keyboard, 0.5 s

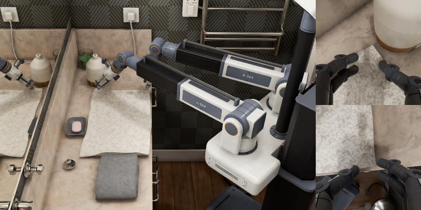R -37 1244 1702, -20 97 12, 0 -12 99, 28, tips 0 -23 145, 12 22 146, -12 22 146. L -268 1246 1695, -54 81 24, 60 17 78, 32, tips 0 25 145, 12 -24 147, -12 -24 147. Camera 1308, 1 63 78, 100 -1 0

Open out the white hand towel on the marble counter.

R> d13 r4 s3 k2 q14 l1 L> a1 r3 s4 q13 l1
